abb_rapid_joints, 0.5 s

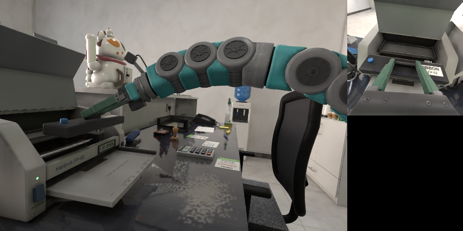R joints 12 4 -5 18 37 13 149, 741 26 943, 87 17 -47, 19 -98 0, 59. Torso joints 210. Camera 398 426 997, 30 -95 -10, -95 -30 6
MoveAbsJ [12.1,3.8,-5.2,17.7,37.4,13.4,149.4], vmax, fine, tool0;
g_MoveTo 59.1;
Set_torso [209.9];

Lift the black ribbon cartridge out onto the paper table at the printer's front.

MoveAbsJ [5.5,0.1,-0.8,24.8,37.3,8.3,138.9], vmax, fine, tool0;
g_MoveTo 49.2;
